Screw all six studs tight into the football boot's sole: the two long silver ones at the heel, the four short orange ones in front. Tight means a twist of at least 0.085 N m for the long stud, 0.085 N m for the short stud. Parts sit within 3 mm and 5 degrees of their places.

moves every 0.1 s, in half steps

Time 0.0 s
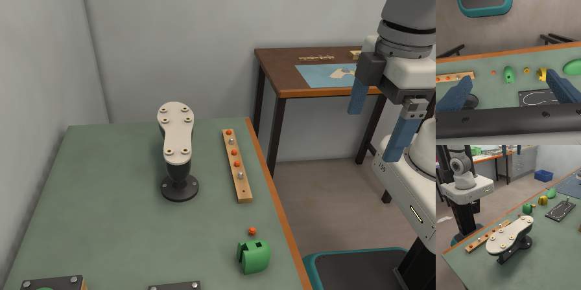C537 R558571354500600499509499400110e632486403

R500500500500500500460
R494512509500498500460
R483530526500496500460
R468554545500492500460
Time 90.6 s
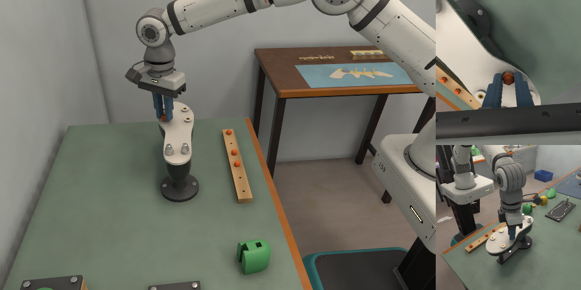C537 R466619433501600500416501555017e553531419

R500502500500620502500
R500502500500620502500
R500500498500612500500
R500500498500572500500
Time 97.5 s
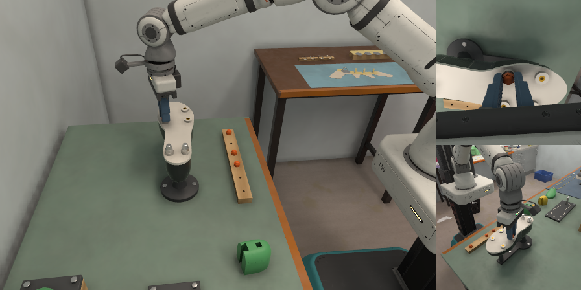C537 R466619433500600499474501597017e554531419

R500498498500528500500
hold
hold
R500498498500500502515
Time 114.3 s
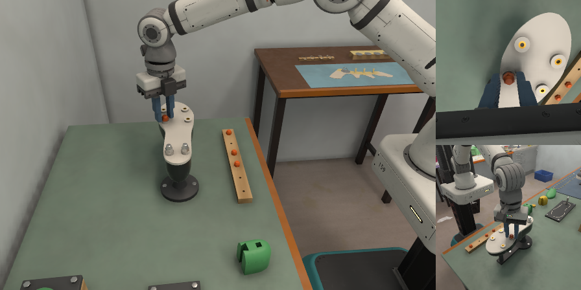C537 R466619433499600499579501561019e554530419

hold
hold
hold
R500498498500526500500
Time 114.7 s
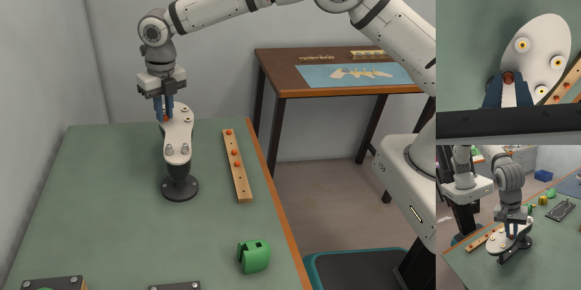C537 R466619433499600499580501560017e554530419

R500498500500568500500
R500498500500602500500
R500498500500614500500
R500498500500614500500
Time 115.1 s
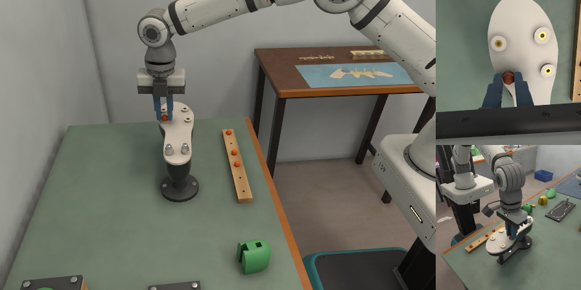C537 R466619433500600500600500494017e554530419

R500498500500614502500
R500498500500614502500
R500498500500614500500
R500498500500614500500
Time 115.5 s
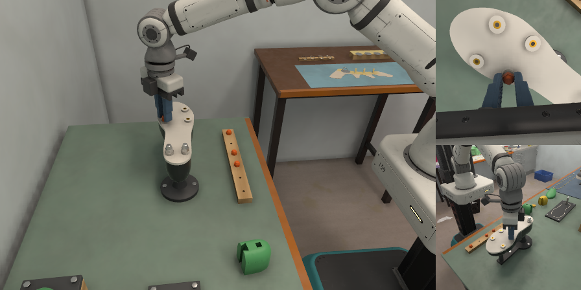C537 R466619433500600500564500423017e554530419

R500498500500614502500
R500498500500614502500
R500498500500614502500
R500498500500614500500
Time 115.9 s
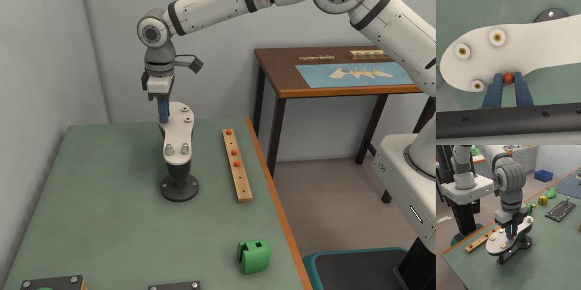C537 R466619433500600500487500401017e554530419

R500498500500614500500
R500498500500616500500
R500498500502616502500
R500498500502614502500
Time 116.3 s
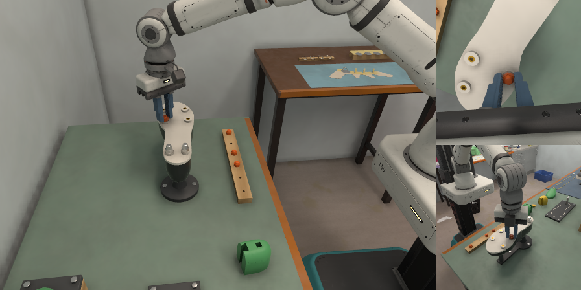C537 R466619433501600501418501442017e553531419

R500498500500614500500
R500498500500604500500
R500498500500586500500
R500498500500568502500
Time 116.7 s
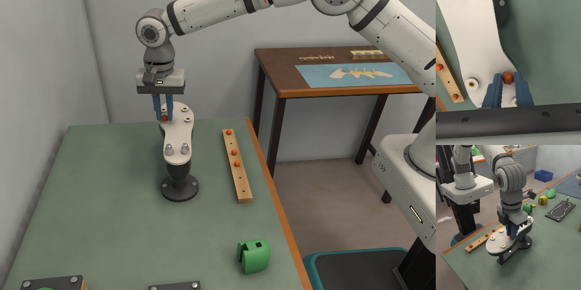C537 R466619433501600500400501507017e553531419

R500498500500552502500
R500498500500538500500
R500498500500528500500
R500498500500518500500
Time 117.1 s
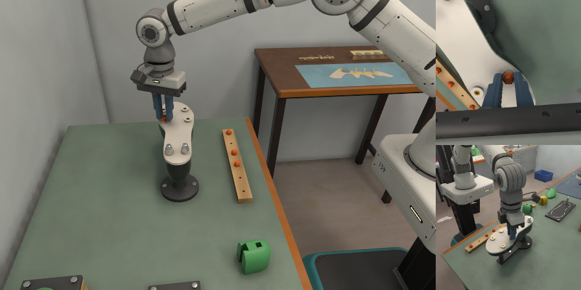C537 R466619433501600500405501532017e553531419

hold
R500498500500502500500
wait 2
R500498500500502500514
R500498500500502500508
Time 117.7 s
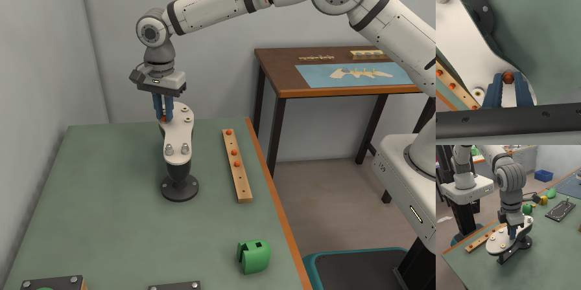C537 R466619433501600500406501534017e553531419

hold
hold
hold
hold
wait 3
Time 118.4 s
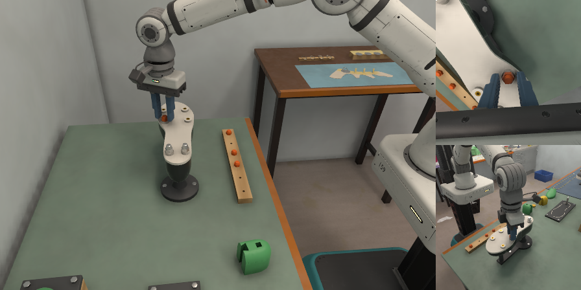C537 R466619433501600500406501534025e553531419

R504480499500482500500
R512460498500462500505
R545454493500432500500
R581468487500408500500
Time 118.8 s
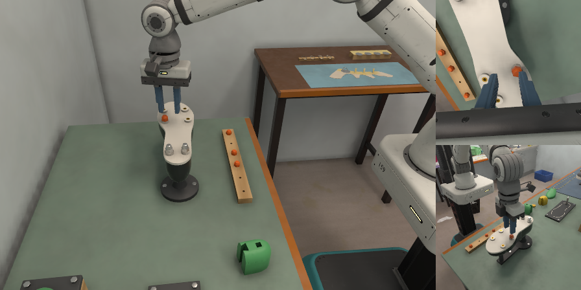C537 R472612432501600500400501500030e557525418

R607492484500396500500
R617516482500396498500
R617542482500394498500
R611558481500394498500
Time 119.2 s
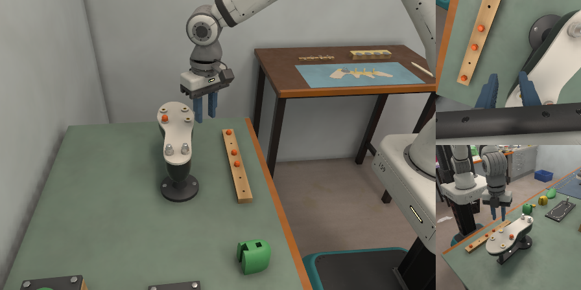C537 R496617428500600500427500431030e572509416

R599574484500394498500
R585588487500394498500
R567596490500394498500
R549596492500398498500
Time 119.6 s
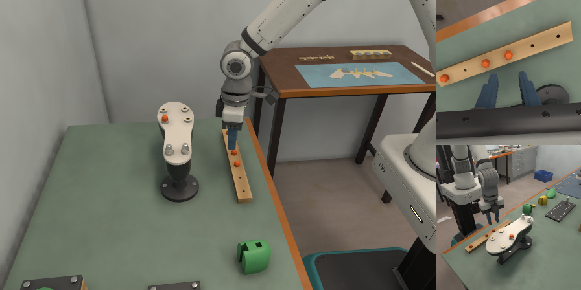C537 R512635426500600500494500400030e575507416

R530576496500422500500
R514552497500450500500
R506524499500476500500
R502508500
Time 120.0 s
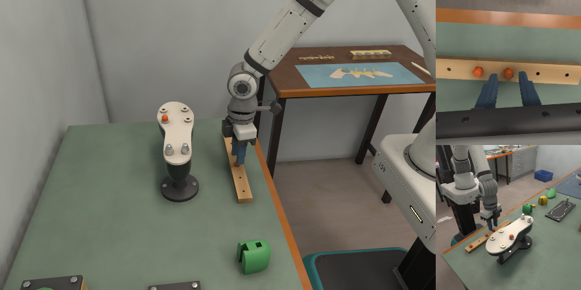C537 R515645425500600500526500404030e571511416

hold
hold
R498508500
R498518500
R500522500
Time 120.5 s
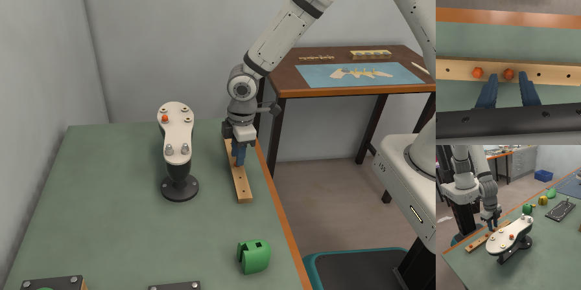C537 R515646425500600500526500403030e569512416

R500520500
R502514500
R500508500
hold
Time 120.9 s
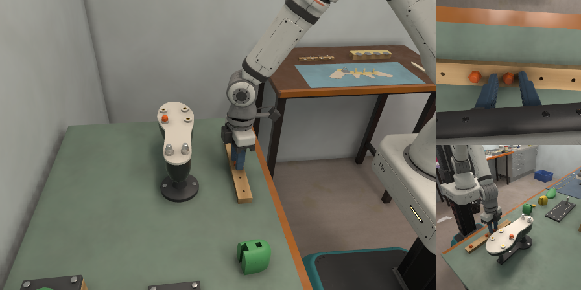C537 R515650425500600500526500403030e568514417

hold
R500498500500500500470
hold
hold
